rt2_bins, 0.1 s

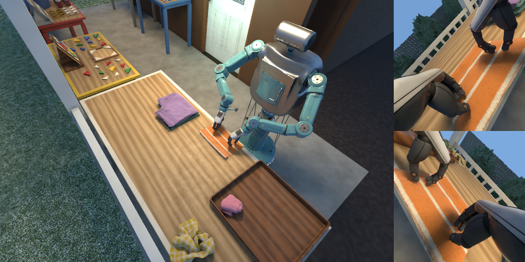R 530 -68 828, 1 1 -100, 95 31 2, 16, tips 15 31 124, 21 63 125, 4 62 125. L 532 98 828, 1 -1 -100, -96 29 -1, 19, tips 15 -29 125, 21 -63 125, 4 -63 126. Base. Camera 1275 599 1970, -40 -49 -77, -80 60 4

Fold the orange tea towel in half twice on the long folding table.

0 132 128 128 128 128 128 208 128 128 128 128 128 128 128 128 128 133 128 128 128 128 128 207 128 128 128 128 128 128 128 128 128 128 128 128
